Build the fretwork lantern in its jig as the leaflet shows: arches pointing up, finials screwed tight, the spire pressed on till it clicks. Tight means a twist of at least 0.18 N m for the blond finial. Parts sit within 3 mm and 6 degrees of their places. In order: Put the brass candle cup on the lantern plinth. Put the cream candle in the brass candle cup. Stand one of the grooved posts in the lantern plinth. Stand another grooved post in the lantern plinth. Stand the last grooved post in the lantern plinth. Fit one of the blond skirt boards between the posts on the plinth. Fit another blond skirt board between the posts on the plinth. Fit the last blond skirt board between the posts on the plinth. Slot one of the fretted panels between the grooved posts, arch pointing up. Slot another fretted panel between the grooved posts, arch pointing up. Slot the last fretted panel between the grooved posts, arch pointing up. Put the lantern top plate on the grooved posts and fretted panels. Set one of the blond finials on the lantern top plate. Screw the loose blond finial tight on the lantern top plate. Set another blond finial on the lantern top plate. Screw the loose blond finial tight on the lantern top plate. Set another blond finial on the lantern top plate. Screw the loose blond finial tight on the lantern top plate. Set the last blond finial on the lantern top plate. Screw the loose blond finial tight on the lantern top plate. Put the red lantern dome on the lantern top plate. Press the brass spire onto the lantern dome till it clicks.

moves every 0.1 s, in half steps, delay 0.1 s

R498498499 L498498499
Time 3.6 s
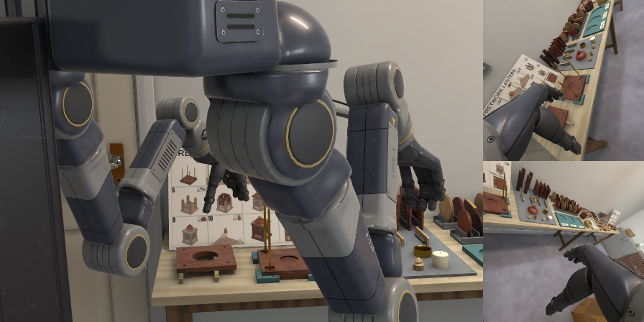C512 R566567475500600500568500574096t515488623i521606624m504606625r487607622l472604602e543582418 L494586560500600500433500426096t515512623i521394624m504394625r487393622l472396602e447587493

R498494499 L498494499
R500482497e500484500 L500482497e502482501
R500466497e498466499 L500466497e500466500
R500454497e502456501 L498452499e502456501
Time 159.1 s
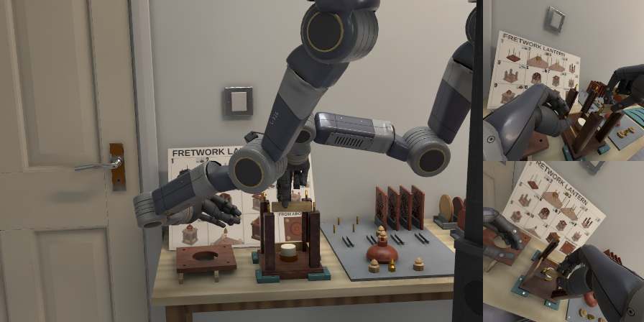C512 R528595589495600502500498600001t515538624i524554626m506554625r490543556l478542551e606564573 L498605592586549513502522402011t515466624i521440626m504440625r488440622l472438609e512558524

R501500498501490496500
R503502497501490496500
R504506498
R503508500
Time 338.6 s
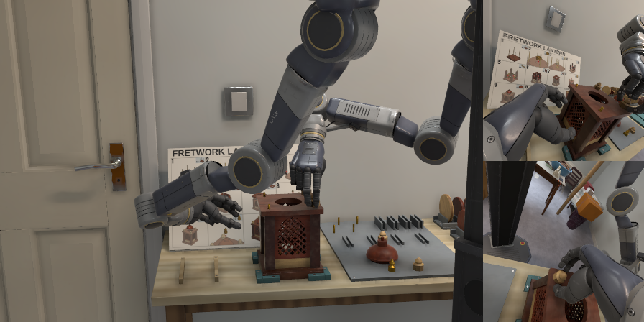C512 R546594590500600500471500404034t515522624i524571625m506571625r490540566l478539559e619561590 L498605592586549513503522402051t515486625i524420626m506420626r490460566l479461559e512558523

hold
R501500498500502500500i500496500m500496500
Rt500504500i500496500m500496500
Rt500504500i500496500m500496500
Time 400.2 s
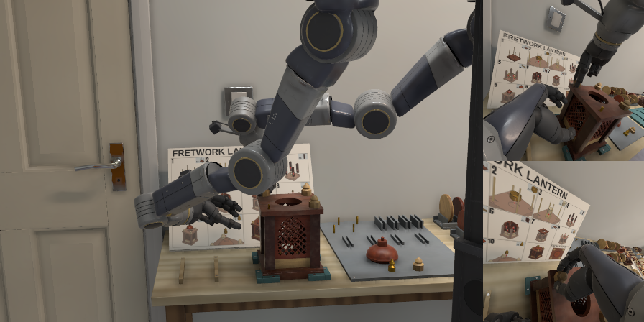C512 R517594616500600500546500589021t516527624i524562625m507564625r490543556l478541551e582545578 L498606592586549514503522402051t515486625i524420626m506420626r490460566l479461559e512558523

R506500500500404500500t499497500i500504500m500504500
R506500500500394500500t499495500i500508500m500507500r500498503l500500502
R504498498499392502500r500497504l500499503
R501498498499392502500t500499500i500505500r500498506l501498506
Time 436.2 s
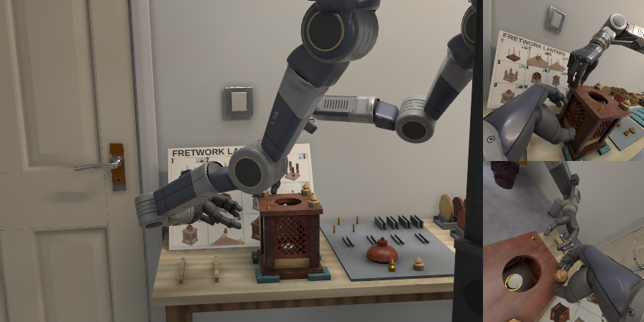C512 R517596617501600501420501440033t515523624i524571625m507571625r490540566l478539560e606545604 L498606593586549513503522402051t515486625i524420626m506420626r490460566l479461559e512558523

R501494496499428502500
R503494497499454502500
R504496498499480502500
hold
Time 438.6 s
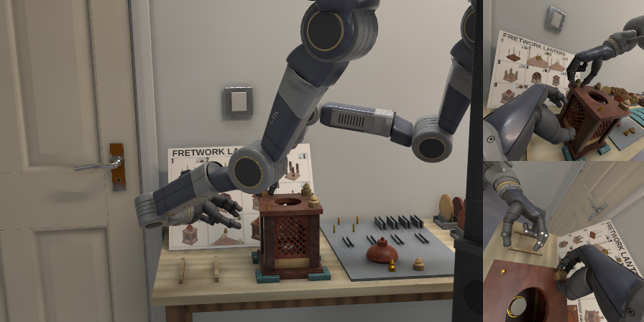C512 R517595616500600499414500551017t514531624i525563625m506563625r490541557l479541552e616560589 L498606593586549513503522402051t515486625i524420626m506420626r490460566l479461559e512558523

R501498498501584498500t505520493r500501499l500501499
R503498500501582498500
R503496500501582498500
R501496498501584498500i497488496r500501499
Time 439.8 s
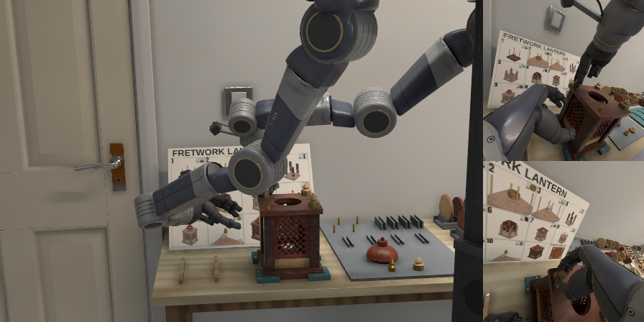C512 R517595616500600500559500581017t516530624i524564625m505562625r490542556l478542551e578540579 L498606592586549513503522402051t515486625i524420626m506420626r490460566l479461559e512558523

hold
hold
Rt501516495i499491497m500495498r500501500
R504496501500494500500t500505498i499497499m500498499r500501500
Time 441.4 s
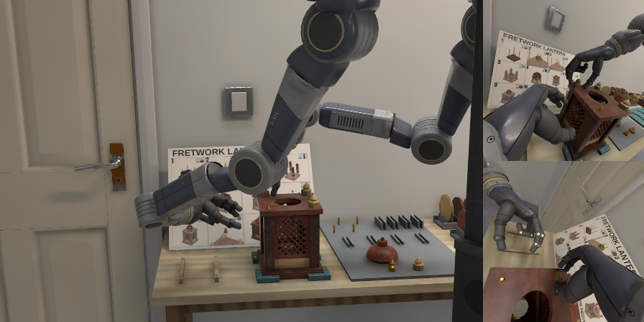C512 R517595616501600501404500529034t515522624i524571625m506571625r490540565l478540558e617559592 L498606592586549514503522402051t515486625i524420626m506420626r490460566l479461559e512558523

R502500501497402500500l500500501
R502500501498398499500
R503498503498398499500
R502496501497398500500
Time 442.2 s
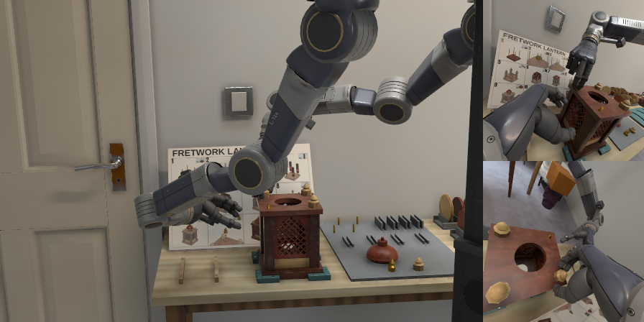C512 R517595616500600500446500416034t515522624i524571625m506571625r490540566l478540559e595536605 L498606592586549513503522402051t515486625i524420626m506420626r490460566l479461559e512558523

hold
hold
R506498500501500498500
Rt500505500i500495500m500496500
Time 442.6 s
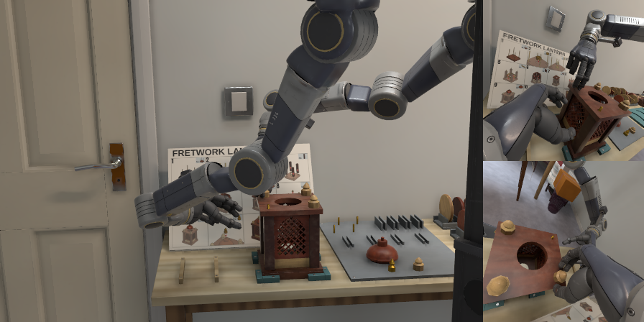C512 R517595616500600500448500415034t515522624i524571625m506571625r490540566l478540559e594535605 L498606592586549513503522402051t515486625i524420626m506420626r490460566l479461559e512558523

hold
Ri500495500m500496500
Rt500504500i500495500m500496500
Rt500504500i500495500m500496500
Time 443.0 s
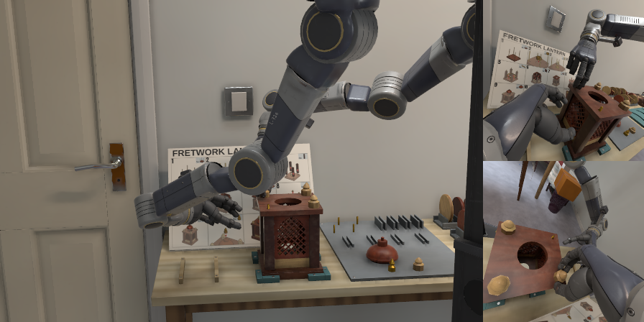C512 R517595616500600500448500415024t515527624i524565626m506566625r490540566l478540559e594535605 L498606592586549513503522402051t515486625i524420626m506420626r490460566l479461559e512558523

R505498497500502500500i500499500m500496500
R505498497500510500500t500499500m500499500
R504500498499524502500t501509498i499494499m500497499r500500499
R506500500500542500500t502517495i498490497m500494497r500500497l501500497
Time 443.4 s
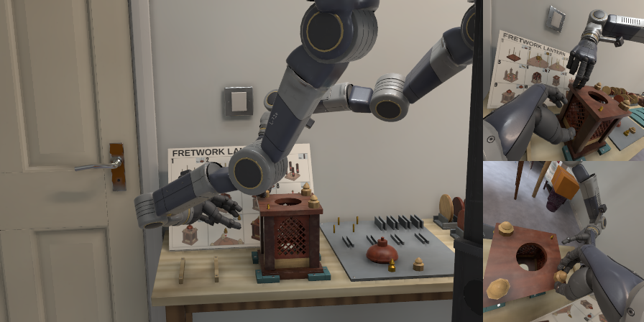C512 R517595616500600500440500420021t515528624i524564626m506564625r490540566l478540559e598538605 L498606592586549513503522402051t515486625i524420626m506420626r490460566l479461559e512558523

R506498500500556500500e559546498
R504498498500564500500t503517495i498490497m499493497r500500497
R504498498502566501500t504519494i499489497m499492497r500500497l501500498
R504498498502566501500t504521493i498488496m499491497l500500498
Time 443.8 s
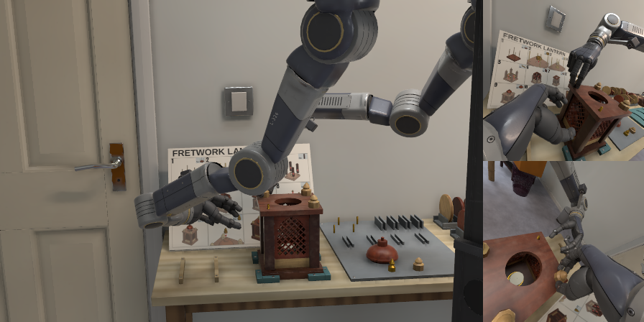C512 R517595616500600500411500454018t514530624i524564626m506564625r491540562l479540556e610549603 L498606592586549514503522402051t515486625i524420626m506420626r490460566l479461559e512558523

R503498497500566500500t504518494i498489496m500492497r500500497l500500498
R501498498500566500500t505520493i498487495m500491496l500500498
R503498500500566500500t505523492i498486495m500490496r499501497l500501498
R503498500500566500500l500501498
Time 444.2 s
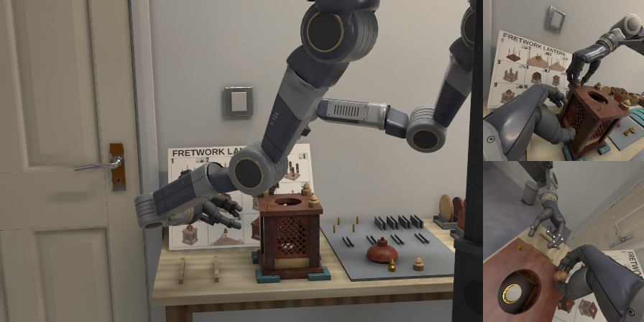C512 R517595616500600500400500502017t515531624i524564625m506563624r490540559l479540553e617556596 L498606592586549513503522402051t515486625i524420626m506420626r490460566l479461559e512558523

R504498498500566500500t504520493i497487496m500491497l500501498
R504498498500568500500t504523491i497486495m500491496r500501499
R503498500500568500500t504520493i498487496r500501499l500501499
R503498500501566498500t504522492i498485495m500490496r500501499
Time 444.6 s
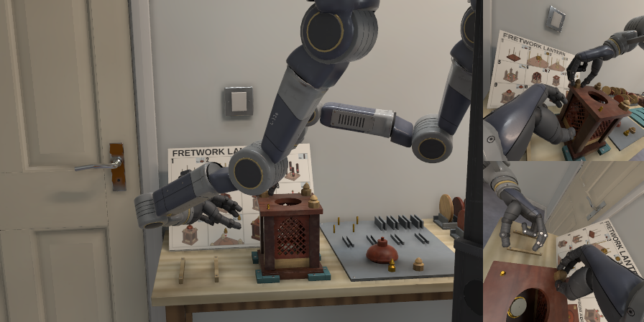C512 R517595616500600499413500550017t515531624i524564626m506563624r490542557l478541551e616560590 L498606592586549513503522402051t515486625i524420626m506420626r490460566l479461559e512558523

R503498500501566498500t503519494i498487496m500492497r500501499
R503498500500566500500t503516495i498488497m500494498r500501499e465490494
R503498500500566500500t503515496i498489497r500501499
R503498500500568500500t503515495
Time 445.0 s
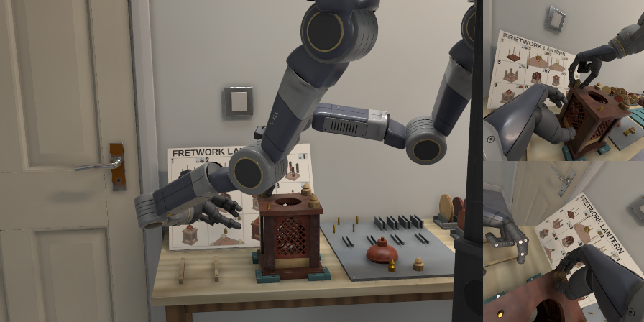C512 R517595616500600500447500585018t515530624i524564626m506563625r490543556l478542551e609559587 L498606592586549513503522402051t515486625i524420626m506420626r490460566l479461559e512558523

R503498500500568500500t503516495
R503498500501566498500
R503498500501566498500
R503498500500566500500
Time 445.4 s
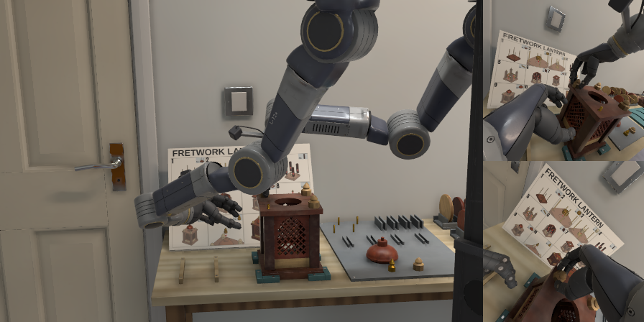C512 R517595616500600500495500600018t516530624i524563626m506563624r490543556l478542551e597554585 L498606592586549514503522402051t515486625i524420626m506420626r490460566l479461559e512558523

R504498501500566500500
R504498501500560500500
R504498501500550500500t503518494i498489496
R506498500500534500500
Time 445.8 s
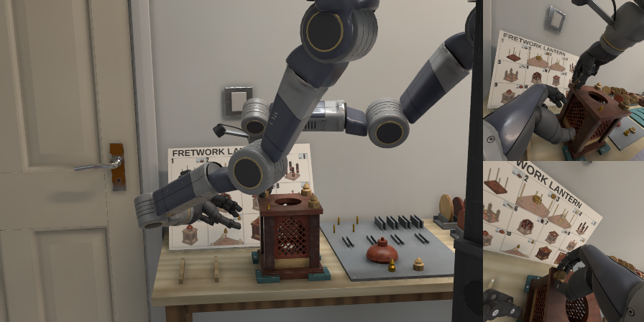C512 R517595616500600500539500592018t515529624i524563626m506563624r490543556l478542551e585546581 L498606592586549514503522402051t515486625i524420626m506420626r490460566l479461559e512558523

hold
hold
Rt505521493i497489496m500493497
Rt505523492i497488496
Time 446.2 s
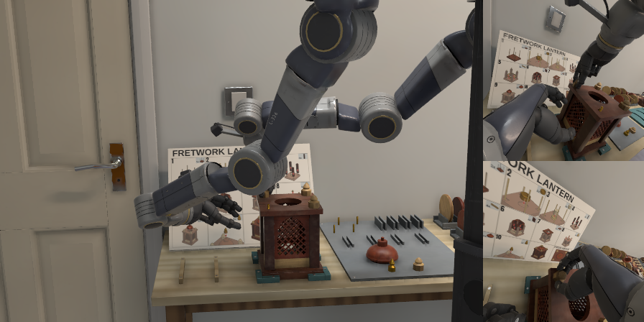C512 R517595616500600500545500589018t515530624i524563625m506562624r490543556l478542551e583545581 L498606592586549513503522402051t515486625i524420626m506420626r490460566l479461559e512558523

Rt502512497i499494498m500496499
R503498500t499500500i501500500m499500500
R503498500500482500500t500498500i500501500m500502500
R504498498499452502500t500497500i500503500m500503500
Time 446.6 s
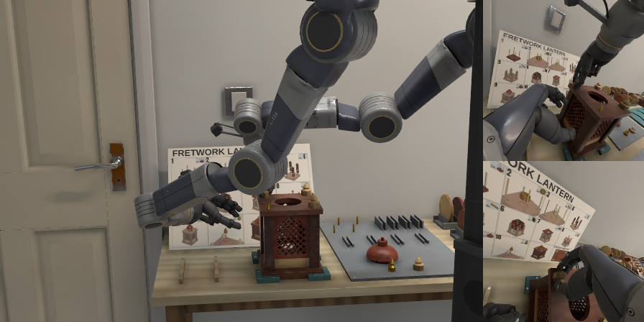C512 R517595616501600500540500592021t514528624i525564626m506563625r490543556l478542551e584546581 L498606592586549513503522402051t515486625i524420626m506420626r490460566l479461559e512558523

R506500500499424502500t500497500i500503500m500504500e573548525
R503500500500404500500t500495500i500507500m500506500r500499502l500499501
R504500498500394500500i499506500r500498506l500500503
R503498497499390502500i499504500r500499504l500499503
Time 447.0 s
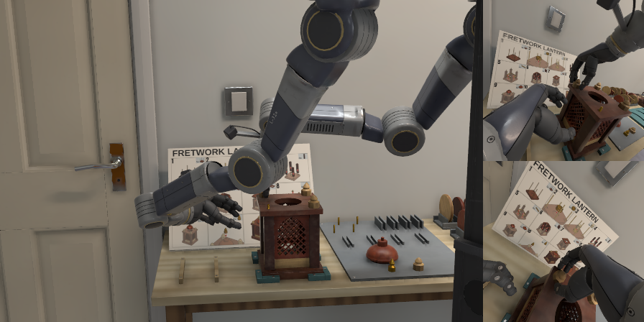C512 R517595616501600500475501597032t514523624i525571626m506570625r490541558l478541552e602556586 L498606593586549513503522402051t515486625i524420626m506420626r490460566l479461559e512558523

R503498497499390502500i499501500m500502501r500499503l501498506e578526519
R503498500500392503500r500499505
R503498500500396503500l500500503e547496537
R502498501499402502500r500500504l500500502
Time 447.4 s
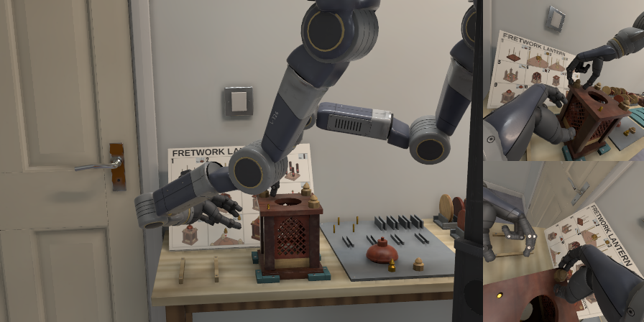C512 R517595615501600500412500548034t514522624i524572626m506571626r490540564l478539558e616559591 L498605592586549514503522402051t515486625i524420626m506420626r490460566l479461559e512558523

R503498503499404502500
R502498501499402502500
R502498501500400500500
R502498501498398499500
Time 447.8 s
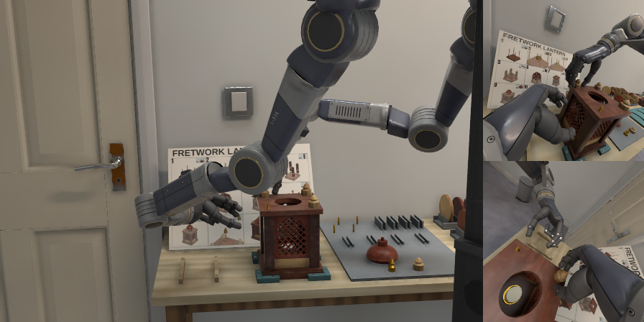C512 R517596616501600501403501477034t514522624i524572626m506571626r490540566l478539559e615552601 L498606593586549513503522402051t515486625i524420626m506420626r490460566l479461559e512558523

R501498498497396500500
R500494497496406502500
R500494497499420502500
R503496497499448502500
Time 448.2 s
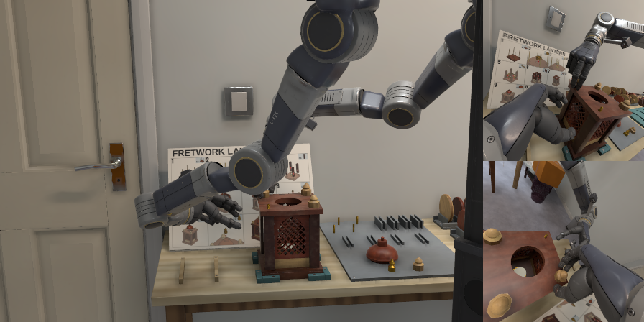C512 R517595616500600500440501420034t514522624i524572626m506571626r490540566l478539559e598537606 L498606593586549513503522402051t515486625i524420626m506420626r490460566l479461559e512558523

R503496497
R504496498500496500500
hold
Rt501502500i500497500m500497500
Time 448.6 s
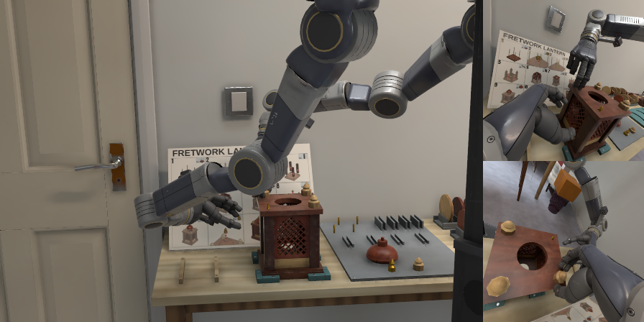C512 R517595616500600500448500414034t514522624i524572626m506571626r490540566l478539559e595534606 L498606592586549513503522402051t515486625i524420626m506420626r490460566l479461559e512558523

Rt501505500i500494500m500494500
Ri500494500
R504500498500502500500t500504500i500494500m500494500
Rt500504500i500494500m500494500
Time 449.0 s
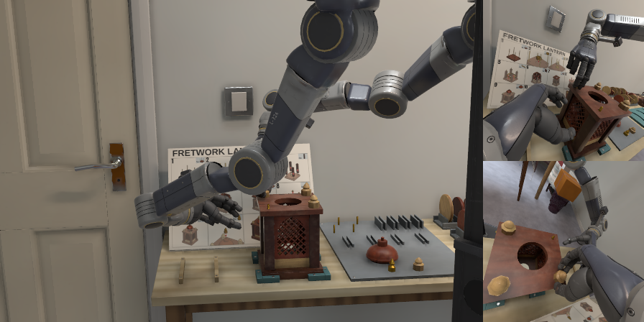C512 R517595616500600500448500415023t515527624i524565626m506565626r490540566l478539559e595535606 L498606592586549513503522402051t515486625i524420626m506420626r490460566l479461559e512558523

Rt500501500i500494500m500494500
Rt500502499i500498499m500498499
R504498498500514500500t501512497i499494498m500494497r500500499l501500499
R506498500500530500500t502522493i498490496m499490495r500500497l501500497
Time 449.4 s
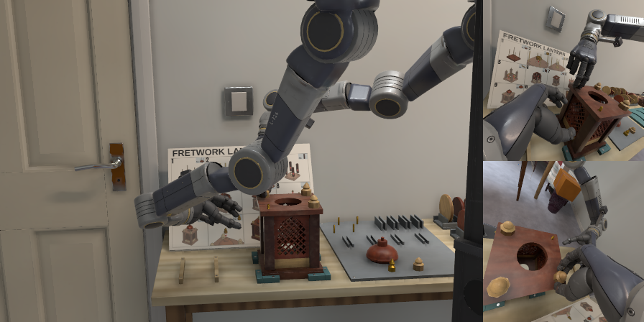C512 R517595616500600500444500417020t515527624i524562625m506563626r490540566l479539559e596536606 L498606592586549514503522402051t515486625i524420626m506420626r490460566l479461559e512558523

R506500500500546500500t503526491i498488496m499488494
R504500501502560501500t502519494i498491497m499490495r500500497l501500497e561544499
R503498500502566501500t503517495i499492497r500500497
R503498500500566500500t504519494i498491497m500488495l500500498
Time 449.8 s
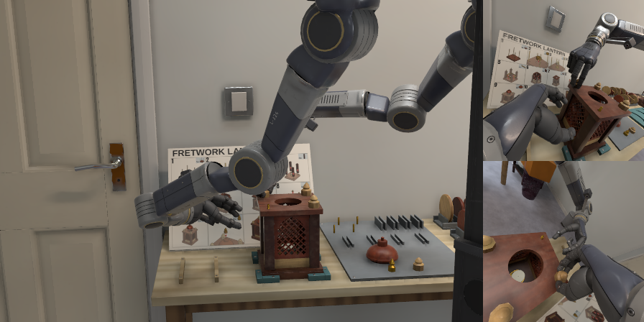C512 R517595616500600500416500446017t513530624i524561625m506564625r490540562l479539555e609546605 L498605592586549514503522402051t515486625i524420626m506420626r490460566l479461559e512558523

R502498501500552500500t506521493i498490497m500486494r500500497l500500498
R503498503500534500500t506522492m499485493l500500498
R503498500500500500500r500501497l500501498
Rt507522492i498490496l500501498
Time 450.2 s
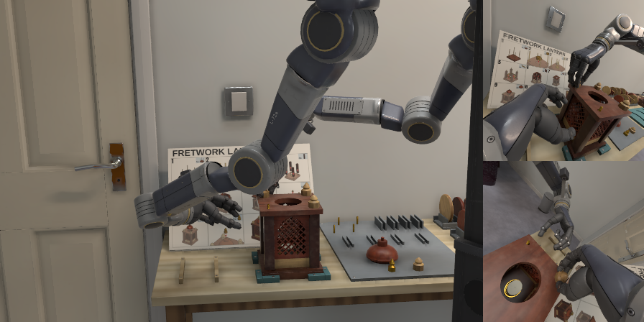C512 R517595615500600500406500467017t513530623i523560625m506564625r491540559l479540553e614550603 L498606592586549514503522402051t515486625i524420626m506420626r490460566l479461559e512558523

hold
Rm500485494r499501499l500501499
hold
hold
R504498501500508500500t507528489i498487495m499482492r500501499
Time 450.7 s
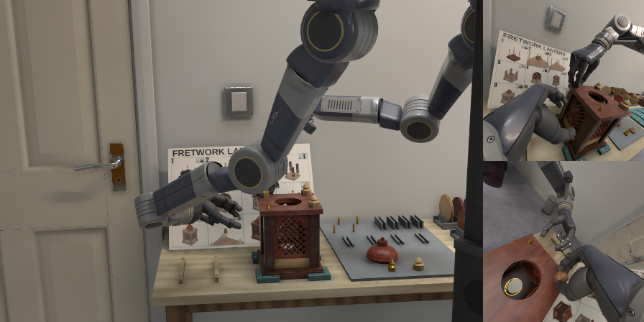C512 R517595615500600500407500464017t514530623i523560625m506564625r490542557l478541551e613549603 L498606592586549513503522402051t515486625i524420626m506420626r490460566l479461559e512558523

R503496503502520501500t507530488i498486495
R505496504502528501500m499481491r500501499
R505496504502530501500t508530487r500501499
R502496504500532500500
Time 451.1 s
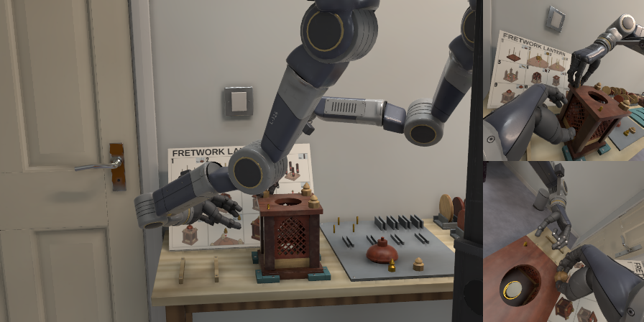C512 R517595615500600500402500481016t513531624i524560625m507564626r490543556l478541551e616552601 L498606592586549514503522402051t515486625i524420626m506420626r490460566l479461559e512558523

R503496505500532500500
R505496504502532501500
R505496504502532501500
R505496504500524500500
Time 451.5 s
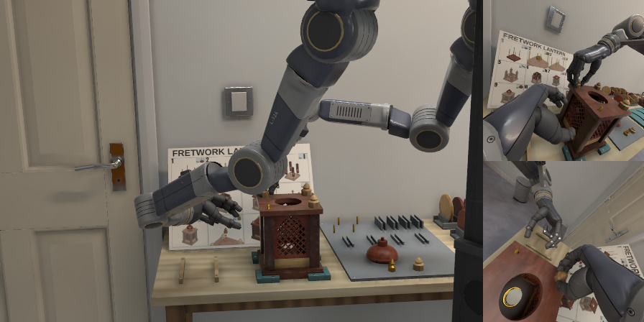C512 R517595615499600500400499504016t513531623i524560625m507565626r490543556l478541551e618555598 L498606592586549514503522402051t515486625i524420626m506420626r490460566l479461559e512558523

hold
Rt510529487i497486494m498479490l500501500
hold
hold
R505496504501508498500
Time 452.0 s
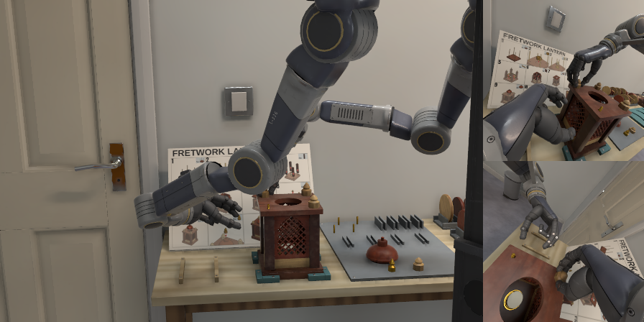C512 R517595616500600500400500508016t514531623i525559625m509565626r490543556l478542551e618556597 L498606592586549514503522402051t515486625i524420626m506420626r490460566l479461559e512558523

R505496504501514498500
R505496504500518500500t511530488
R505496504502520501500
R505496504502516501500
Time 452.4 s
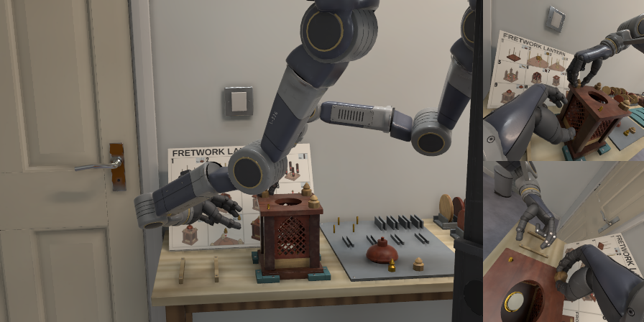C512 R517595615500600500402500519016t514530624i525559625m509564626r490543556l478542551e618557596 L498606592586549514503522402051t515486625i524420626m506420626r490460566l479461559e512558523

hold
R505496504
Rt511530487i496488495
R503498500500500500500
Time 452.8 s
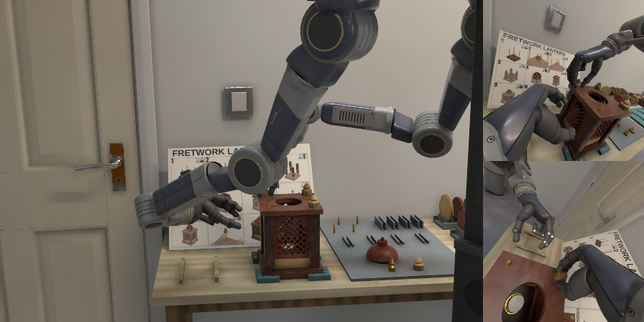C512 R517595615500600500402500521016t515530624i525559625m509564626r490543556l478542551e618557595 L498606592586549514503522402051t515486625i524420626m506420626r490460566l479461559e512558523

hold
R504498501
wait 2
R503498500500500500500
hold
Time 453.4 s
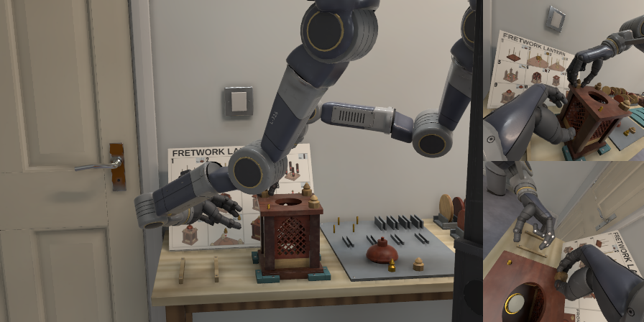C512 R517595615500600500402500520016t516530624i524559625m508564626r490543556l478542551e618557595 L498606592586549514503522402051t515486625i524420626m506420626r490460566l479461559e512558523

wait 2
Rt507521493i498492497m498486494
Rt502505499i500498500m499496499
Rt500499500i500501500m500501500
Rt500498500i500502500m500502500
Rt500497500i500503500m500503500
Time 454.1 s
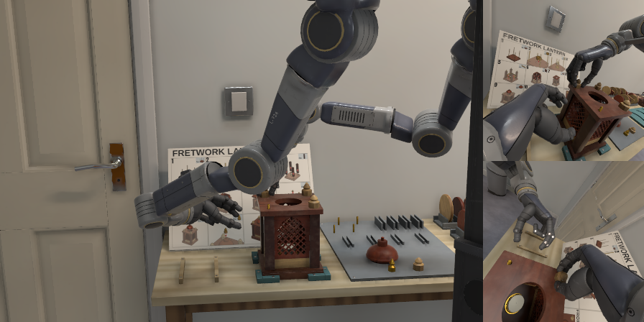C512 R517595615500600500402500520021t516528624i524561625m508566626r490543556l478542551e618557595 L498606592586549513503522402051t515486625i524420626m506420626r490460566l479461559e512558523

Rt500496500i500506500m500505500r500500501l500500501
Rt500494500i500510500m499506499r500498504l501498503
Rt500496500m499503499r500499503l501497504
Ri500504500r500498506l500499504
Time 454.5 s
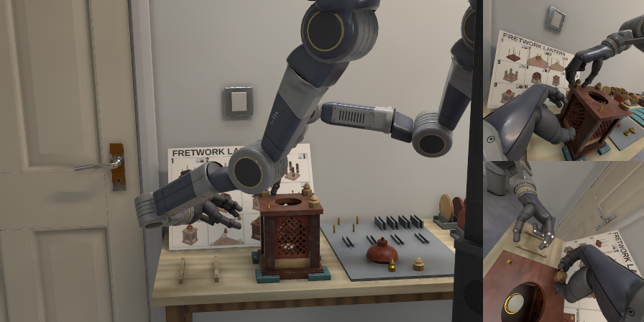C512 R517595615500600500402500520033t515523624i524571625m507572625r490541559l479540554e618557595 L498606593586549513503522402051t515486625i524420626m506420626r490460566l479461559e512558523

Rm499500500l500499502
Rr500500504l500500502
Rr500500502
Rr500500502l500500502
R501498498500502500500r500500502e492506485
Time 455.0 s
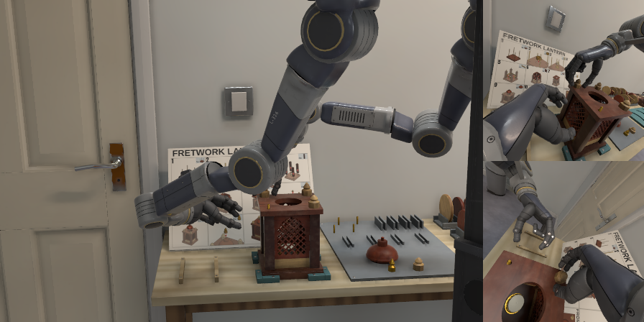C512 R517595615500600500402500520034t515522624i524571625m507572625r490541564l478540557e618557595 L498606592586549513503522402051t515486625i524420626m506420626r490460566l479461559e512558523

R501498498500504500500r500500502l501500502e486512473
R503500497e486514473
Re488512474
R503494500e485508477
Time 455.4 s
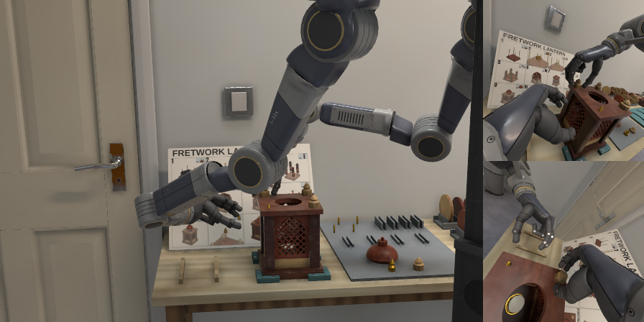C512 R517595615500600500402500522034t515522624i524571625m507572625r490541566l479540559e616560589 L498606592586549514503522402051t515486625i524420626m506420626r490460566l479461559e512558523

R504472501e488500492
R506448502
R510442501
R519454496
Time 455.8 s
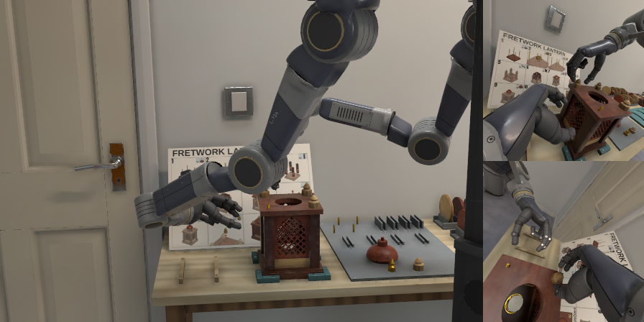C512 R517588616499600500402499522034t515522624i524571625m507572625r490541566l479540559e614560589 L498606592586549513503522402051t515486625i524420626m506420626r490460566l479461559e512558523

R539472491
R561488484500502500500
R582504477
R596516473501502498500
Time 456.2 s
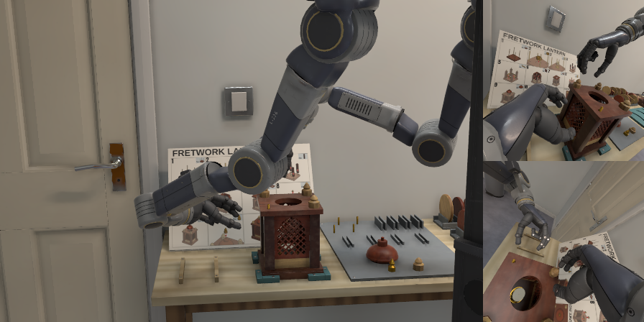C512 R527583613499600500403499523034t515522624i524571625m507572625r490541566l479540559e622564583 L498606592586549513503522402051t515486625i524420626m506420626r490460566l479461559e512558523

R600524472500504497500
R600528472
R600530475500502500500
R599528476500502500500
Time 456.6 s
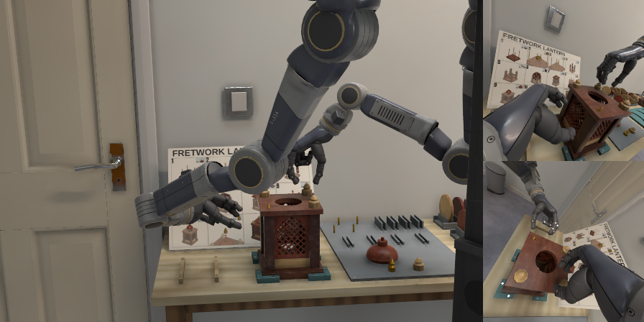C512 R548588608500600500403499525034t515522624i524571625m507572625r490541566l479540559e635571563 L498605592586549514503522402051t515486625i524420626m506420626r490460566l479461559e512558523

R599526473500504497500
R597528472
R597530472500502500500
R597532472500502500500
